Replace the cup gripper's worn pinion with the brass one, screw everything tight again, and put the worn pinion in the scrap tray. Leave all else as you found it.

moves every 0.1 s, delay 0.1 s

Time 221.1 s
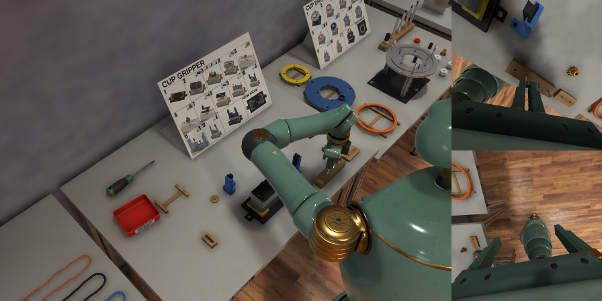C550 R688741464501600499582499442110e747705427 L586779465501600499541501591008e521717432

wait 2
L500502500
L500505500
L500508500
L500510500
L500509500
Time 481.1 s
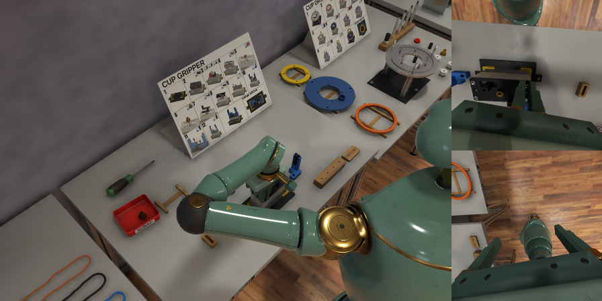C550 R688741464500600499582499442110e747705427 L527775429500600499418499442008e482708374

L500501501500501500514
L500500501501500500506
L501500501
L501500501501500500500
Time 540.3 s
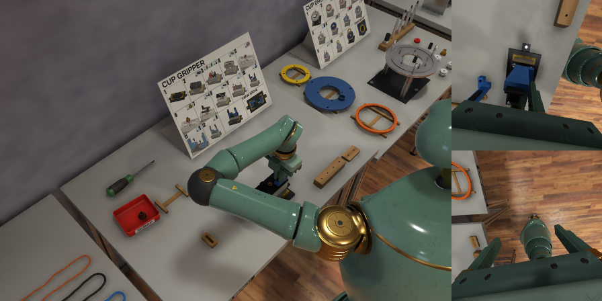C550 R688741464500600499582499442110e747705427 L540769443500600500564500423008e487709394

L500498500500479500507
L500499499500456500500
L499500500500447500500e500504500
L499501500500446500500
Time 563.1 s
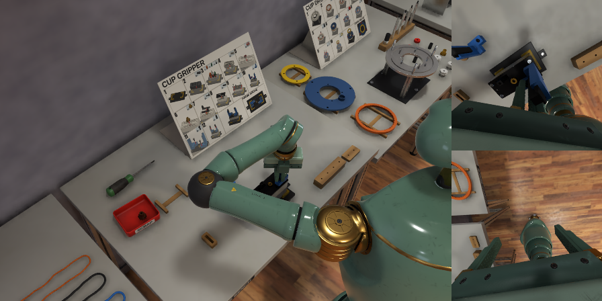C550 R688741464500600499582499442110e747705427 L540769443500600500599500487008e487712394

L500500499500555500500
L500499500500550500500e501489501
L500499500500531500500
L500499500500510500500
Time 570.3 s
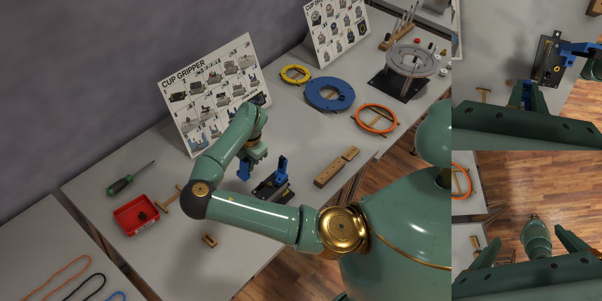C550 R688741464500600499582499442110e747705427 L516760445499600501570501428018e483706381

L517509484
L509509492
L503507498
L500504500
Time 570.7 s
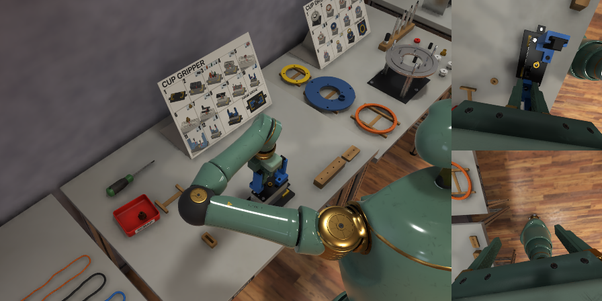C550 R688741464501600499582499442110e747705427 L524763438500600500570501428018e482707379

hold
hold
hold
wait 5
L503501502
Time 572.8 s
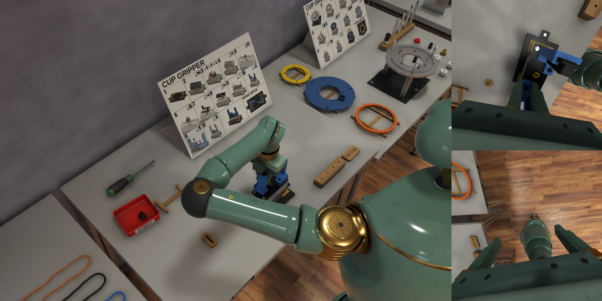C550 R688741464500600499582499442110e747705427 L527768440498600498577500437018e484708385

L500500499500520500500
L501500499500515500500
L500499499500504500500
L500500500500492500500
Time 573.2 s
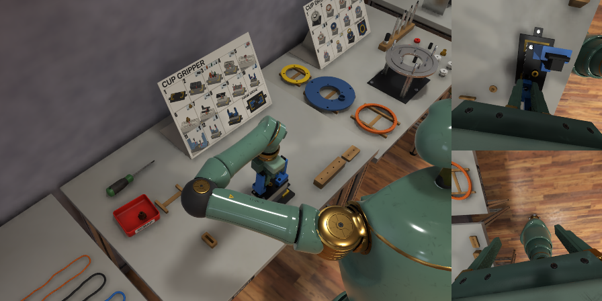C550 R688741464501600499582499442110e747705427 L527768440498600499564500423018e484707385

L500500500500484500500
L500500500500488501500
L499500500500497500500
L500500500500507500500
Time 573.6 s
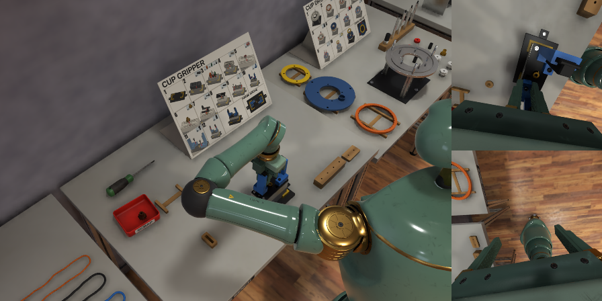C550 R688741464500600499582499442110e747705427 L527768440498600498575500434018e484708385

L500500499500514500500
L500499499500510500500
hold
L500500500500496500500
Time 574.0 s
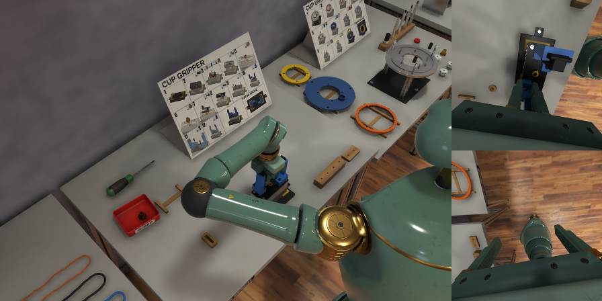C550 R688741464500600499582499442110e747705427 L527768440498600498566500425018e484708385

L500500500500492500500
L500501500501495499500
L500502499502499499500
L500502499
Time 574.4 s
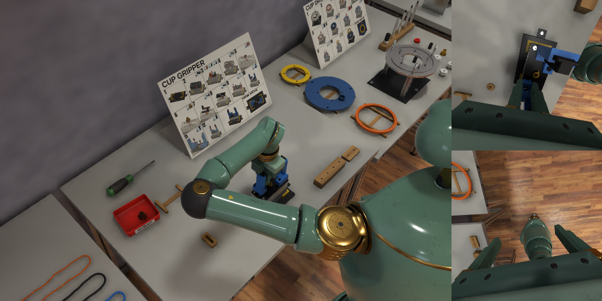C550 R688741464500600499582499442110e747705427 L527769441499600499571500430018e484708385

hold
hold
hold
L500501499
L500503499
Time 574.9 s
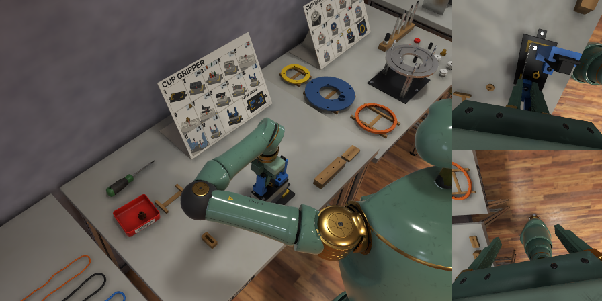C550 R688741464500600499582499442110e747705427 L527769440499600500571501429018e483709384

L499504499
L499504499
hold
hold
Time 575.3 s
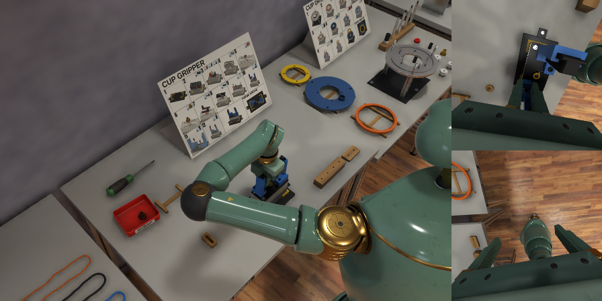C550 R688741464500600499582499442110e747705427 L527771440499600500571501429018e483709384

hold
L500501499500500500514
L500501499500500500508
hold
hold
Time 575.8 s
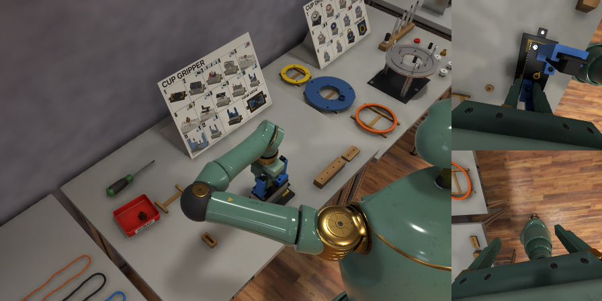C550 R688741464501600499582499442110e747705427 L527771440499600500571501429026e483709383

L500497500
L501491500
L501490500
L500493500
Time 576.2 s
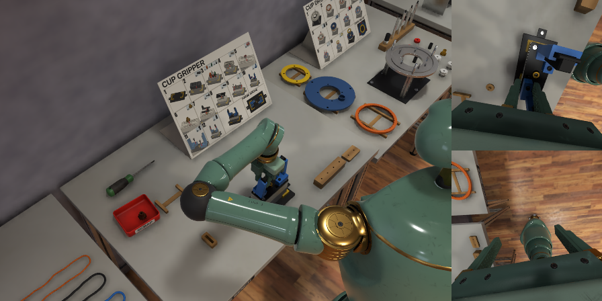C550 R688741464500600499582499442110e747705427 L527769440499600500571501429026e483709383

L500496499500489500500
L499498499500468500500
L499499499500454500500
L499500498500449500500e500502499
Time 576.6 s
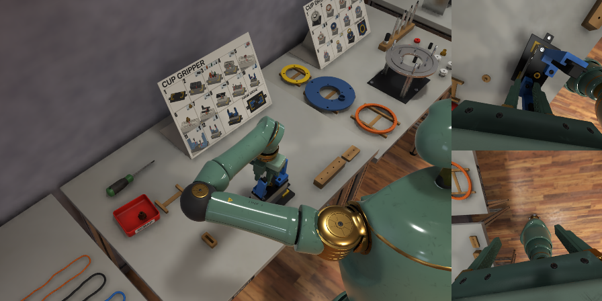C550 R688741464500600499582499442110e747705427 L527767440499600500590501455026e483709383

L500500498500451500500
L500500498501455500500
L500500498500466500500
L500500500500484500500
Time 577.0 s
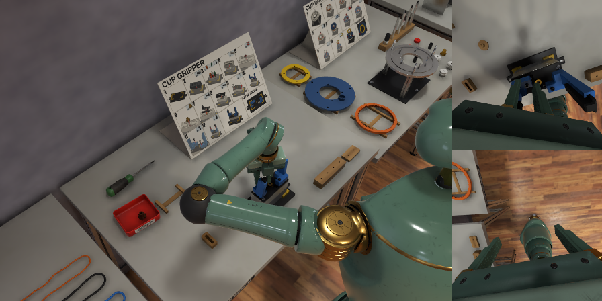C550 R688741464500600499582499442110e747705427 L527767439500600500597500525026e483710382

L500500500
hold
hold
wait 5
L500501500500500500490
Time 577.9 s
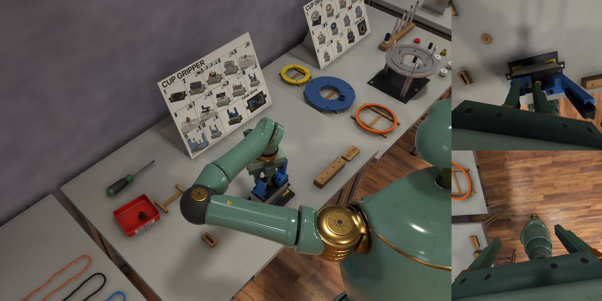C550 R688741464500600499582499442110e747705427 L527767440500600500595501532026e483711382

L500503500
hold
L500500500500504500485
L500499500500523500500
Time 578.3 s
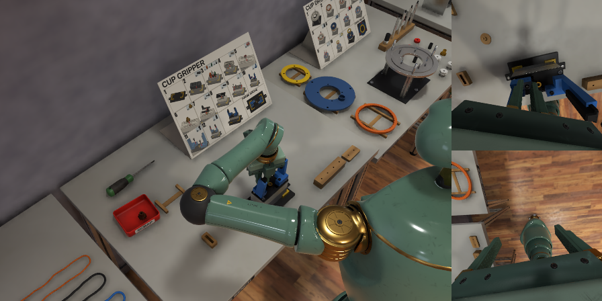C550 R688741464500600499582499442110e747705427 L527768440500600500595501531008e483711382

L500500500500543500500
L500500499500552500500
L500500499500554500500
L500500500500553500500e500494500
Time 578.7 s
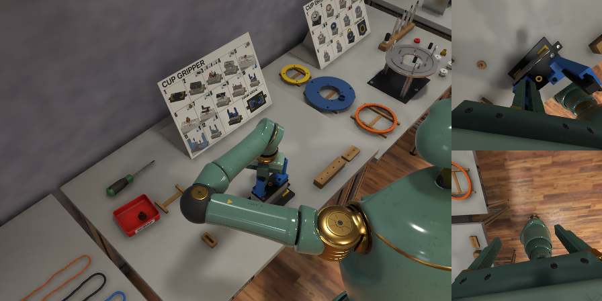C550 R688741464500600499582499442110e747705427 L527768439499600500594501467008e483710382

L500499500500549500500
L500499500500531500500
L500498499500507499515
L500498499500479500507
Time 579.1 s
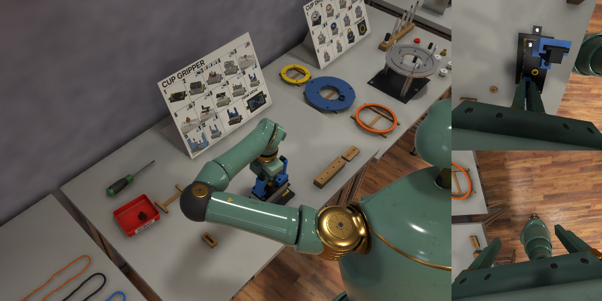C550 R688741464501600499582499442110e747705427 L526768440499600500562500421008e483708383

L500498500500456500500
L500499500500448500500
L500499500500446500500e500501500
L500500499500446500500
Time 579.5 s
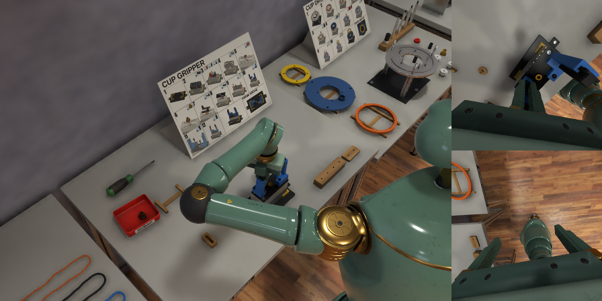C550 R688741464500600499582499442110e747705427 L527768440500600500596500474015e483710382

L500500499500449500500
L500501499500469500500
L500500500500494500485
L500500500500522500500
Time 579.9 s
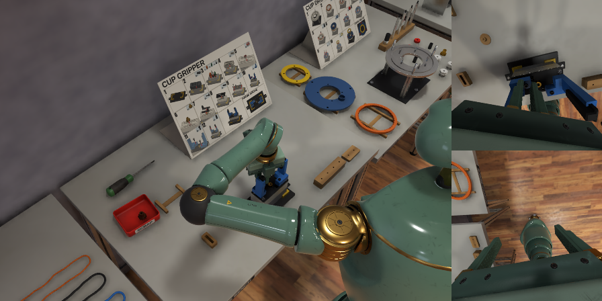C550 R688741464501600499582499442110e747705427 L527768440500600500595500532008e483711382

L500500500501544500500
L500500499501552500500
L500500499500554500500
L500500500500554500500
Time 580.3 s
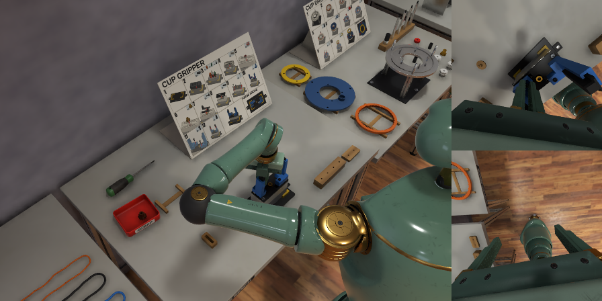C550 R688741464500600499582499442110e747705427 L527768440500600500595500468008e483710382

L500500500500551500500
L500499499500531500500
L501498499500507500514e500496500
L500498500500478500507
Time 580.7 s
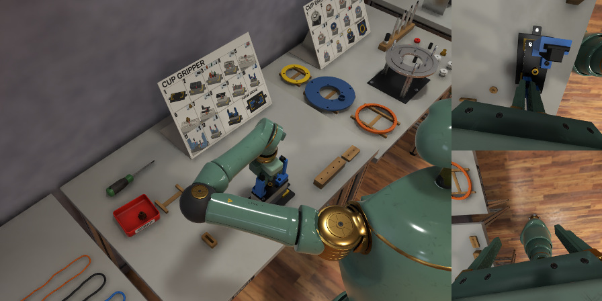C550 R688741464501600499582499442110e747705427 L526768439500600500562500421010e483709382

L500499500500456500500
L500500500500448500500
L500501499500447500500
L500501499500446500500
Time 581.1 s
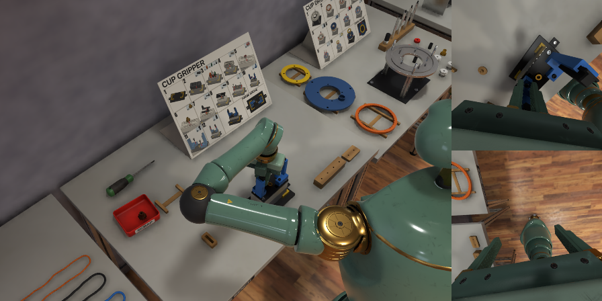C550 R688741464500600499582499442110e747705427 L527768440500600500597500474015e483710382

L500500500500449500500e500502500
L500500500500469500500
hold
hold
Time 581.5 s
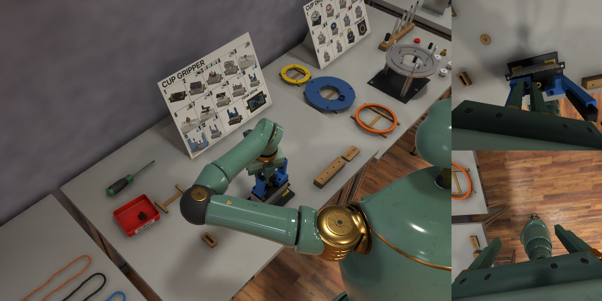C550 R688741464500600499582499442110e747705427 L527768440500600500595500532015e483711382

hold
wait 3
L500499500500523500485
L500499500500546500500
L500500499500553500500
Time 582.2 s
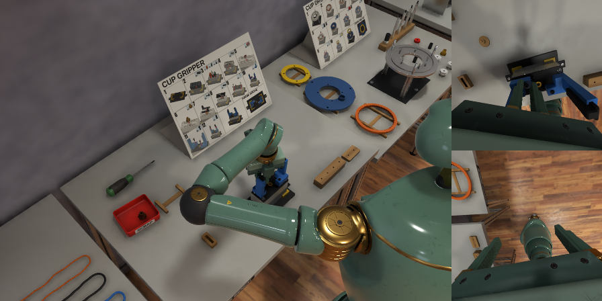C550 R688741464501600499582499442110e747705427 L527768440500600500598500518015e483711382

L500500499500554500500
L501500500500553500500
L501499500500549500500
L500499500500531500500
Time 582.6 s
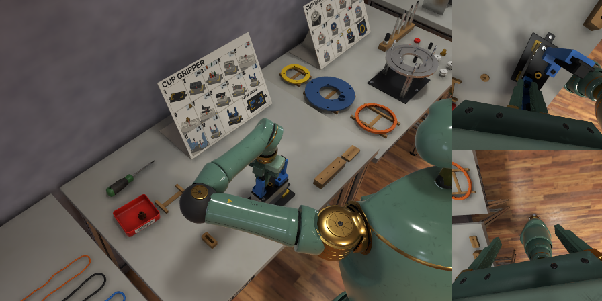C550 R688741464500600499582499442110e747705427 L527768440500600500580500440011e483709382

L500498500500507500507
L500498500500478500500e500497500
L499499499500456500500
L500500499500448500500
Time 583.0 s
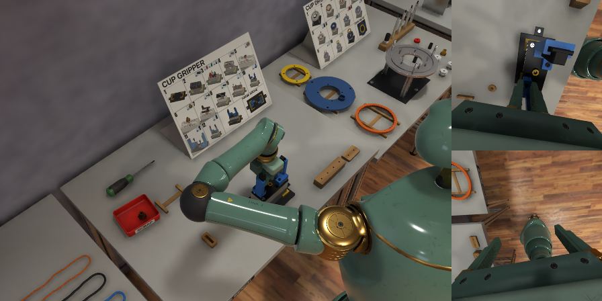C550 R688741464500600499582499442110e747705427 L526768440500600500572500431015e483708383

L500500499500446500500
L500500500500445500500
L500500500500450500500
L500500499500470500500
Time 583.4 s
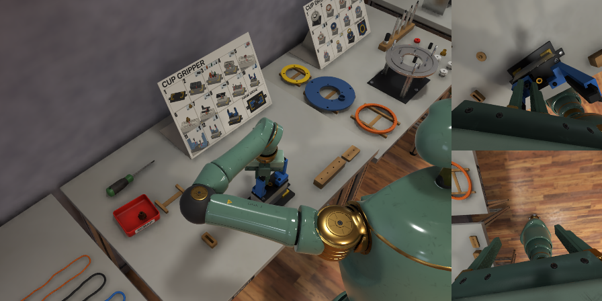C550 R688741464500600499582499442110e747705427 L527768440500600500600500506015e483710382

L500500499500494500485
L500500500501521500500
L500500500501544500500
L500500500500553501500
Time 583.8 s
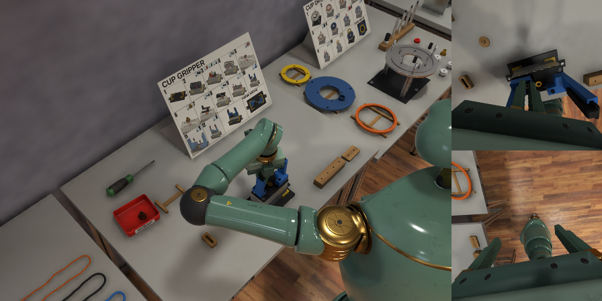C550 R688741464500600499582499442110e747705427 L527768440500600500598500518008e483711382

L500500499500554501500e500492500
L500500499500554500500
L500500499500550500500
L500499500500530500500
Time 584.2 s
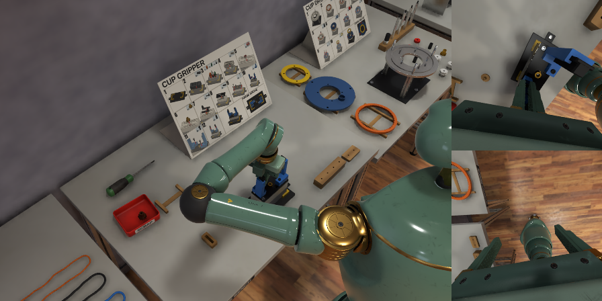C550 R688741464500600499582499442110e747705427 L526768439499600500580501440008e483708382

L501499500500507500515
L500499500500479500507
L500499500500456500500
L500500500500447499500
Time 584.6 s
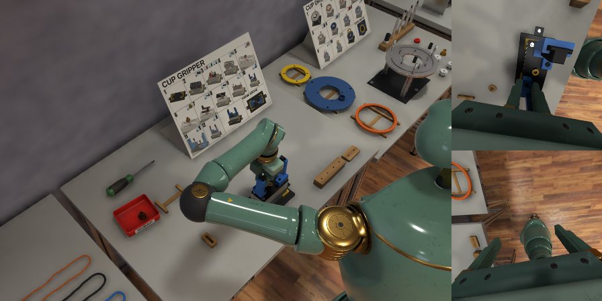C550 R688741464500600499582499442110e747705427 L526768439499600500571501430015e483708382

L500500500500446499500
L500500499500445500500e500502500
L500501499500449500500
L501500500500469500500
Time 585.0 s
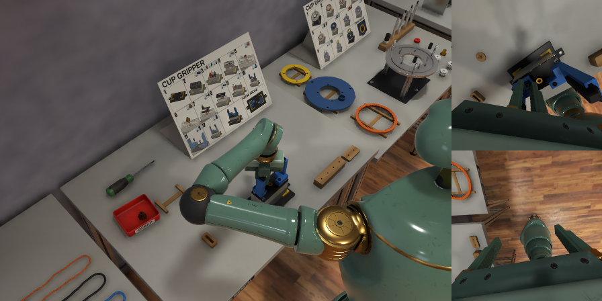C550 R688741464501600499582499442110e747705427 L527768440500600500600500505015e483710382

L500500500500494500485
L500500499500522500500
L500500499500544500500
L500500499500552500500
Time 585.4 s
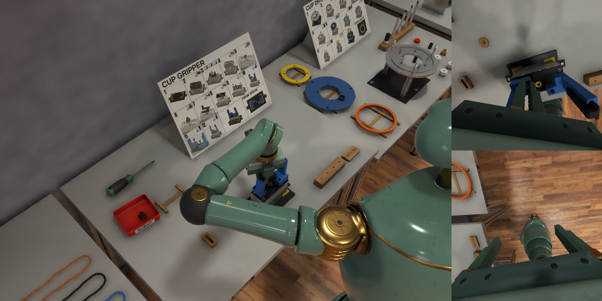C550 R688741464500600499582499442110e747705427 L527768440500600500598500517008e483711382

L500500499500554500500
L500500499500554500500
L500500499500550500500
L500499500500531500500e500494500
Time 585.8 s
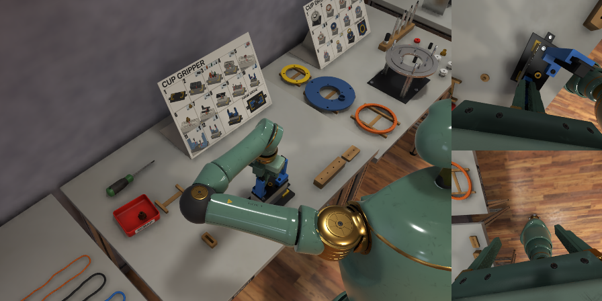C550 R688741464500600499582499442110e747705427 L526768439500600500580500440008e483709382

L500498500500506500514
L500498500500478500507
L500499499500456500500
L500500499500447500500
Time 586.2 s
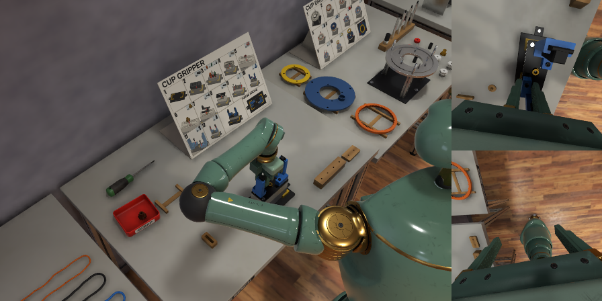C550 R688741464500600499582499442110e747705427 L526768439500600500572500431015e483708382

L500500500500447500500
L500500500500447500500
L500500499500450500500
L500500499500469500500
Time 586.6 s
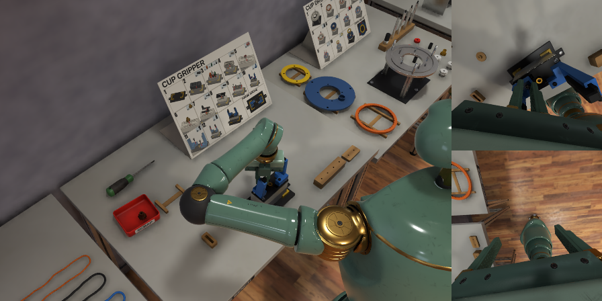C550 R688741464500600499582499442110e747705427 L527768439500600500600500505015e483711382

hold
L500500500
hold
hold
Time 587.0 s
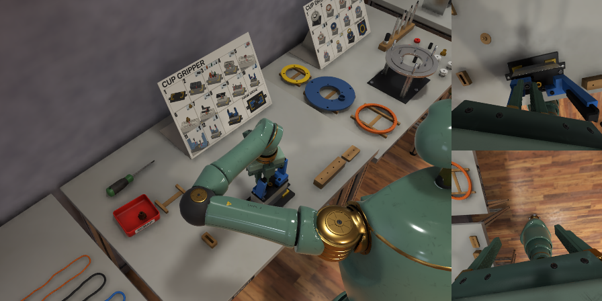C550 R688741464500600499582499442110e747705427 L527768439500600500595500532015e483712382

hold
hold
L501500500500523500485e500494500
L501500500500546500500
L500500500500553500500
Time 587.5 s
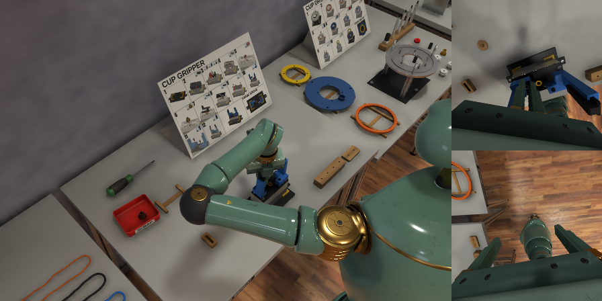C550 R688741464500600499582499442110e747705427 L527768439500600500600500508008e483711382

L500500500500553500500
L500499500500554500500
L500499499501550500500
L500499499501530500500
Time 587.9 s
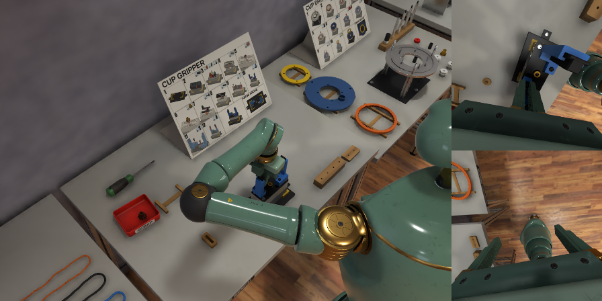C550 R688741464501600499582499442110e747705427 L527768439500600500574500432008e483709382

L500498500500506500515
L500498500500479500507
L500499500500457500500
L499500499500447500500e500502500
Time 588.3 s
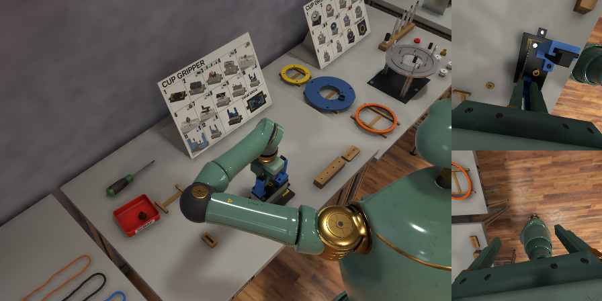C550 R688741464500600499582499442110e747705427 L527768439500600500578500438015e483709382

L500500499500446500500
L500500500500446500500
L500501500500450500500
L500500499500469500500
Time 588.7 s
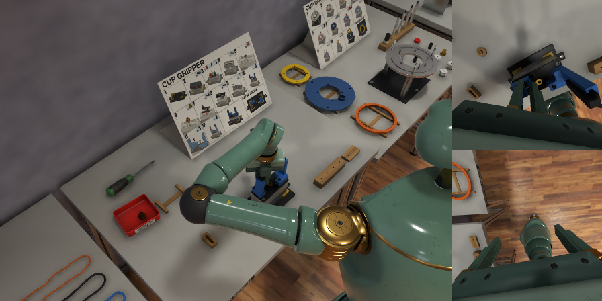C550 R688741464500600499582499442110e747705427 L527768440500600500599500515015e483710382

L500500499500493500485
L501500500500522500500
L501500500500544500500
L500500500500553500500
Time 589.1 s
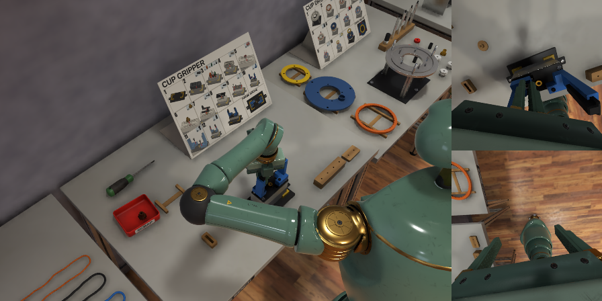C550 R688741464500600499582499442110e747705427 L527768440500600500600500508008e483711382

L500499500500554500500
L500499500500554500500e501492501
L500499500500550500500
L500499499500531500500
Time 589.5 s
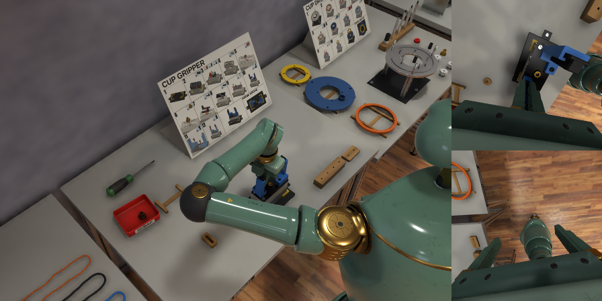C550 R688741464501600499582499442110e747705427 L526768440499600500574500433008e483709382

L501499499500506500514
L500498500500478500507
L500499500500457500500
L500500499500448500500
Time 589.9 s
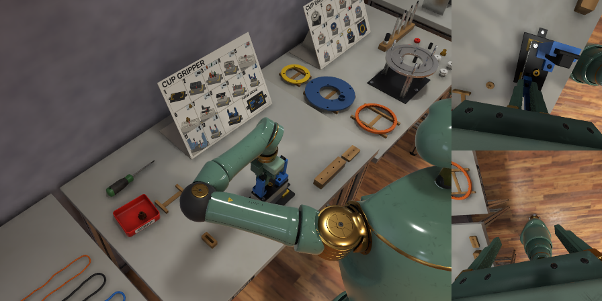C550 R688741464501600499582499442110e747705427 L527768440499600500578501438015e483708382

L500501499500446500500
L500501499500446500500
L500500500500450500500e499502499
L500500500501469500500
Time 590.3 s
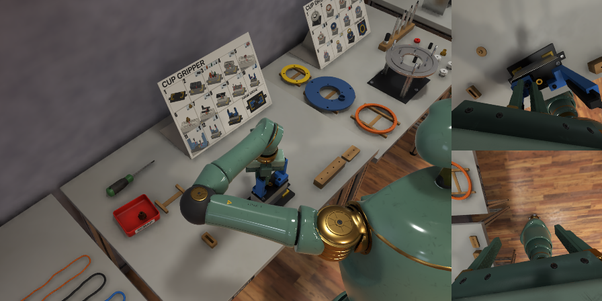C550 R688741464500600499582499442110e747705427 L527768439500600499599500515015e483711382

L500500500500494500485
L500500499500522500500
L500500499500544500500
L500500499500553500500
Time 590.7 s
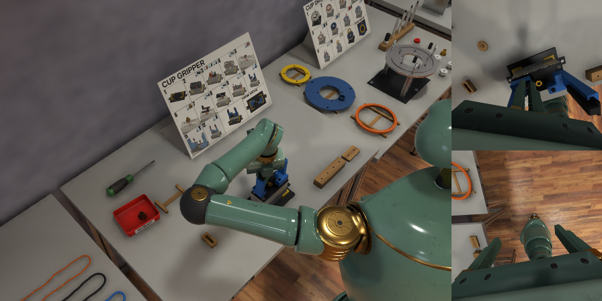C550 R688741464500600499582499442110e747705427 L527768440500600500600500508008e483711382

L500500500500553500500
L500499500500553500500
L500499499500550500500
L500499500500531500500e501494501
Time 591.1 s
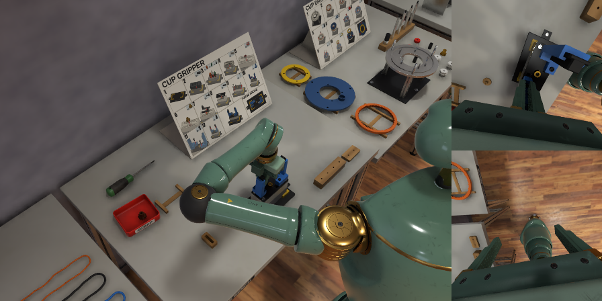C550 R688741464501600499582499442110e747705427 L526768439500600500574500433008e483709382

L500498500500506500514
L500498500500478500507
L500499499500457500500
L500500499500448500500
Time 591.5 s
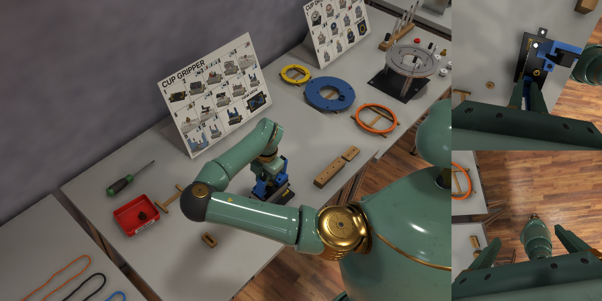C550 R688741464500600499582499442110e747704427 L526768440500600500578500438015e483708382

L500500499500446500500
L501501500500445500500
L501501500500450500500
L500500500500470500500
